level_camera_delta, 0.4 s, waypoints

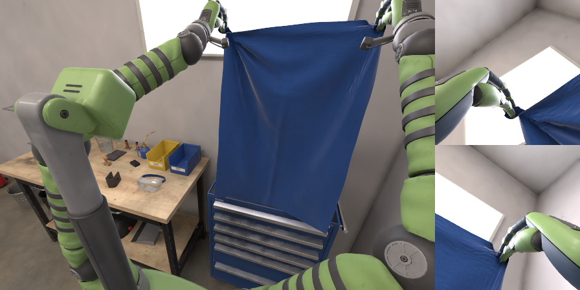R 456 -30 654, 32 21 92, 7 -98 20, 0, tips 13 30 147, 23 44 144, 5 43 143. L 18 -30 806, 33 21 92, -7 98 -19, 0, tips 14 -30 147, 23 -43 143, 5 -45 144. Camera 1761, 0 48 88, 100 1 0

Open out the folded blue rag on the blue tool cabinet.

R487499463501500500500t504531496i495483491m500491495 L487499464500500500500t503469496i496514492m500510495
